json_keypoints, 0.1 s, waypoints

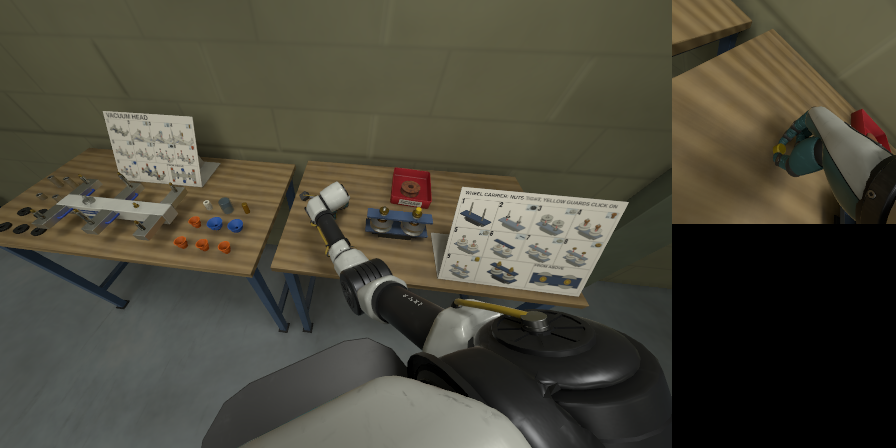R 636 -256 16, -1 0 -100, 88 -47 0, 4, tips 15 34 124, 15 61 126, 7 44 66, -10 41 58, -21 40 53. Base. Head -22 50. Camera 64 -32 692, 59 -24 -77, -37 -93 0
{"arm": {"points": [636.5, -256.3, 136.4, 625.2, -250.8, 16.4, 646.4, -262.1, 16.3], "thumb": [14.8, 33.7, 124.5], "index": [15.4, 61.0, 125.6], "middle": [6.6, 44.4, 65.7], "ring": [-9.7, 40.6, 57.7], "little": [-21.3, 40.2, 52.6]}, "base": [0.0, 0.0, 0.000], "head": [-0.384, 0.872]}

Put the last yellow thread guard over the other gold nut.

{"arm": {"points": [637.0, -257.1, 137.2, 627.4, -252.6, 17.3, 645.1, -262.0, 17.2], "thumb": [15.2, 42.2, 122.2], "index": [16.3, 53.5, 122.9], "middle": [6.5, 44.4, 63.3], "ring": [-9.8, 41.5, 56.3], "little": [-21.1, 40.7, 51.5]}, "head": [-0.380, 0.872]}
